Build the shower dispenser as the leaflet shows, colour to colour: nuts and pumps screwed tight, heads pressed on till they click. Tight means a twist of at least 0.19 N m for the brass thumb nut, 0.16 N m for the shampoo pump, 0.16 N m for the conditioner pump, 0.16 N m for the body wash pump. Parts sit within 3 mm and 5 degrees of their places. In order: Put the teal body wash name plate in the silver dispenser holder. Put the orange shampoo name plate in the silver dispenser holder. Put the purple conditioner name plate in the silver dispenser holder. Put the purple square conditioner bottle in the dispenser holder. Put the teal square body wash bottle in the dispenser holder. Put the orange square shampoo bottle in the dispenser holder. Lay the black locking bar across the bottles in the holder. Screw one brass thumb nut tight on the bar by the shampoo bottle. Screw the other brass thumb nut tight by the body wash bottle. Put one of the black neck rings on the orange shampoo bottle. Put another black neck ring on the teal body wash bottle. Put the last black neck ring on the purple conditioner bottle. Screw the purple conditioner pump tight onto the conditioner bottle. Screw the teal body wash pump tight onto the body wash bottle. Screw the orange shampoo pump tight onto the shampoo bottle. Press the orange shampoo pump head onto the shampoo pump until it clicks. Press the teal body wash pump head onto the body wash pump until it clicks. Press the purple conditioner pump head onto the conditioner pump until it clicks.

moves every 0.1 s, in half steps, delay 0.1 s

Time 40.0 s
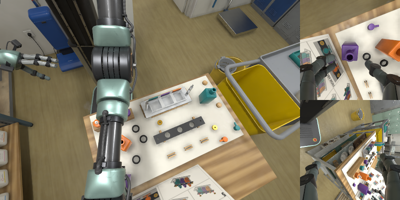C567 R399625330575565506565424502126t500425646i512574647m488574647e344584405 L482634224500600500501500600066t500542646i512459646m488459647e478574303

hold
hold
hold
L502518506
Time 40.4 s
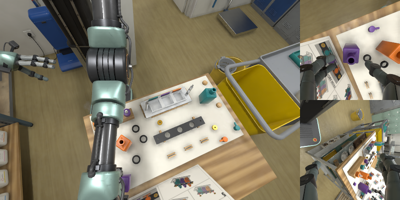C567 R398625330575565506565424502126t500425646i512574647m488574647e344584405 L481634224500600500501500600066t500542646i512459646m488459647e478574303

L500540506
L498558504
L500558503498502501500
L503550503
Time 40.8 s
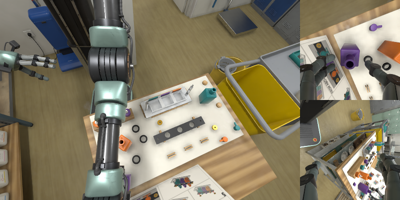C567 R398625330576565506565424502126t500425646i512574647m488574647e344584405 L481644224500600501501499600066t500542646i512459646m488459647e478574303

L503538503
L500518503
hold
L498498501
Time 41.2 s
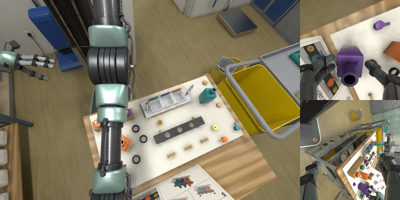C567 R399625330575565506565424502126t500425646i512574647m488574647e344584405 L482651225500600500502500600066t500542646i512459646m488459647e479573302

hold
hold
L500498503t500496500i500504500m500504500
Lt500495500i500505500m500505500
Li500505500m500505500
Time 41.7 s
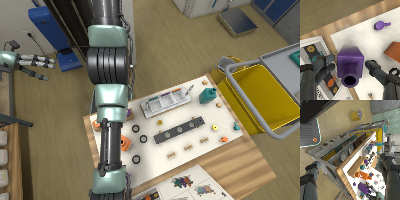C567 R399625330575565506565424502126t500425646i512574647m488574647e344584405 L482651224500600500502500600063t500541646i512460646m488460647e479573302

Lt500495500i500505500m500505500
Lt500495500i500505500m500505500
Lt500495500i500505500m500505500
Lt500495500i500505500m500505500
